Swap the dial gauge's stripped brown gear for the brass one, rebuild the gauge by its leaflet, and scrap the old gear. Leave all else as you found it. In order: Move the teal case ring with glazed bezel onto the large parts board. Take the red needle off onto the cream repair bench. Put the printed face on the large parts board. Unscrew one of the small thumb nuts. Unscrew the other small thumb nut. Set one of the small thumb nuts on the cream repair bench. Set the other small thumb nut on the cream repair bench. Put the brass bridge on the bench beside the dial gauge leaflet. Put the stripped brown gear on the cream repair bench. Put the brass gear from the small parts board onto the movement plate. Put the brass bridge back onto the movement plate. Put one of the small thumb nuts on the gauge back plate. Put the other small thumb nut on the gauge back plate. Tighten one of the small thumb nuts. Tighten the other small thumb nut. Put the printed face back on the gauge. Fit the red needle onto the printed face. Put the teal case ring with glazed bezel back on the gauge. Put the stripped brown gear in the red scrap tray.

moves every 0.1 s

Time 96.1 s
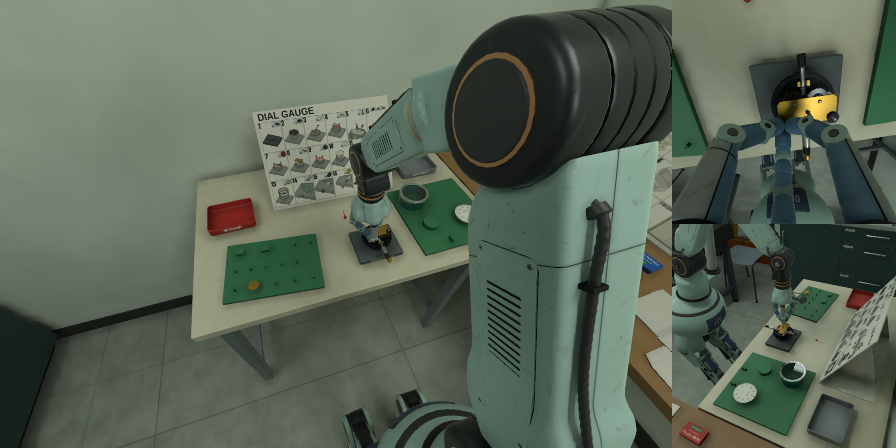C551 R518643360507600505597494475002t500492645i508505645m492503645e532524294 E483550

R500502500495440497500
R500502500495439497500
R500502500495441497500i496497498
R499502500496441497500
R499502500496440497500
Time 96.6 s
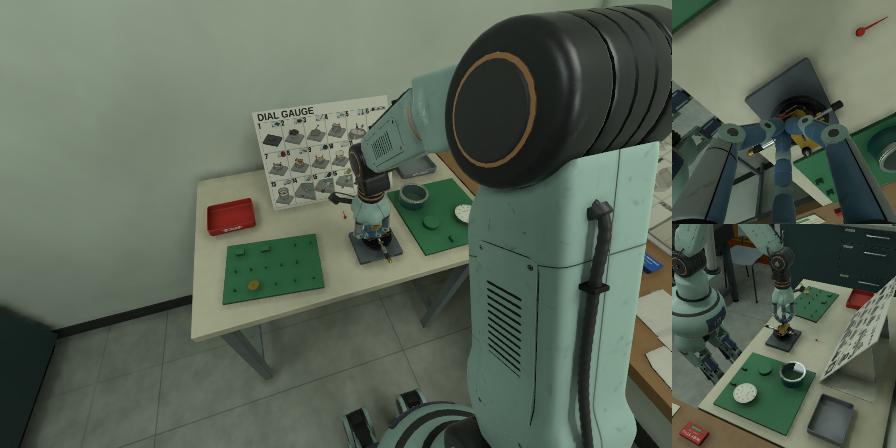C551 R518643360508600506564491577001t500492645i508505645m492503646e532524294 E483550

R500502500495440497500
R500502500495441497500
R500502500495440497500
R500502500495439497500
R500503500495439497500
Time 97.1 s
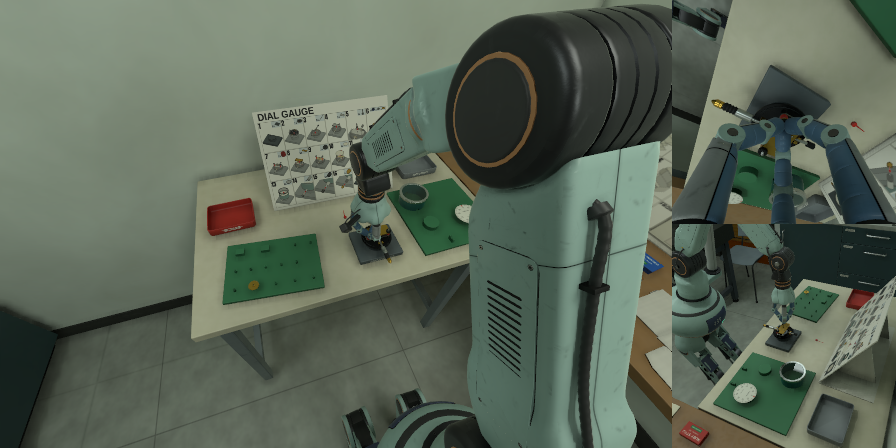C551 R518643360507600505459498591001t500491645i507505645m492503646e532524294 E483550

R500503499495439497500
R500503499495440497500
R500503499496441497500
R500503499496441497500
R500503499495440496500
